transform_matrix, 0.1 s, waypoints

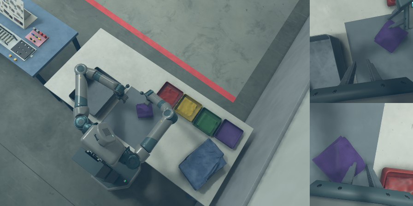R 624 3 816, 3 0 -100, 100 -2 3, 38. L 463 199 947, 0 0 -100, -3 -100 0, 40. Base. Camera -34 -400 2976, 30 16 -94, 58 -81 5
right matrix: 0.017 0.999 0.028 0.624 1.000 -0.016 -0.005 0.003 -0.004 0.028 -1.000 0.816; gripper: 0.038
left matrix: 1.000 -0.028 0.000 0.463 -0.028 -1.000 -0.002 0.199 0.000 0.002 -1.000 0.947; gripper: 0.040
base: 0.000 0.000 0.000

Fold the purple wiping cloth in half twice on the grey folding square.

right matrix: 0.018 0.999 0.043 0.620 1.000 -0.017 -0.006 0.002 -0.005 0.043 -0.999 0.815
left matrix: 1.000 -0.028 0.000 0.463 -0.028 -1.000 -0.002 0.199 0.000 0.002 -1.000 0.946
base: 0.000 0.000 -0.001
